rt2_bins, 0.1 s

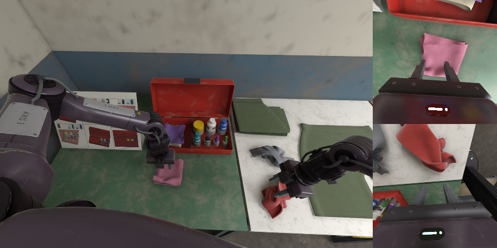R 407 -237 133, -7 24 -97, -96 -26 0, 44. L 390 212 56, -1 0 -100, 26 -97 0, 48. Base. Head 17 52. Camera 128 22 758, 59 18 -79, 30 -96 0

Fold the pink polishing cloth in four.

0 128 128 128 128 128 128 154 128 128 123 128 128 128 138 128 128 128 128 128
